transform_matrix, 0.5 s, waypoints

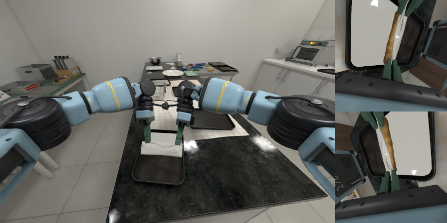R 510 -42 48, -53 19 -82, 83 -8 -55, 5. L 521 82 47, -56 -7 -82, -83 7 56, 3. Base. Head 0 35. Camera 210 0 407, 82 0 -57, 0 -100 0
right matrix: 0.169 0.829 -0.532 0.510 0.979 -0.077 0.191 -0.042 0.118 -0.553 -0.825 0.048; gripper: 0.005
left matrix: -0.021 -0.827 -0.561 0.521 -0.995 0.071 -0.066 0.082 0.095 0.557 -0.825 0.047; gripper: 0.003
base: 0.000 0.000 0.000
head: 0.002 0.612

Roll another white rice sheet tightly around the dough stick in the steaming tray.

right matrix: 0.157 0.881 -0.447 0.522 0.980 -0.082 0.184 -0.042 0.125 -0.466 -0.876 0.056; gripper: 0.006
left matrix: -0.031 -0.878 -0.478 0.532 -0.994 0.079 -0.080 0.082 0.108 0.473 -0.875 0.057; gripper: 0.005
